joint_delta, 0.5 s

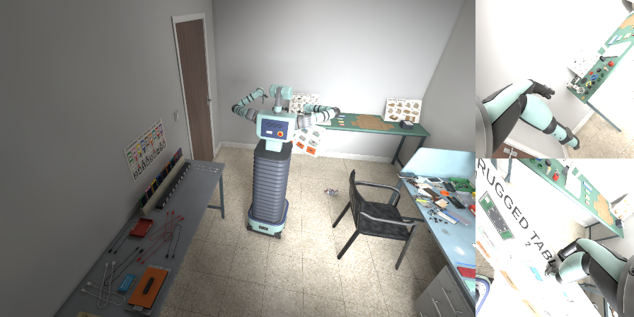R joints 78 71 -76 119 107 -103 120, 416 -238 1095, -34 7 -94, 86 -39 -34, 0, tips 13 33 104, 17 43 105, 4 42 105. L joints 56 61 -19 123 85 -115 90, 495 237 1284, 34 0 -94, -94 0 -34, 81, tips 13 10 103, 18 -89 104, 3 -89 105. Torso joints 370. Base. Camera -1871 -321 2147, 78 29 -55, 34 -94 -1

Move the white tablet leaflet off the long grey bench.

R501499500498502499499500t502531483i499482491m500489493 L500499500499499501499500 B502499486
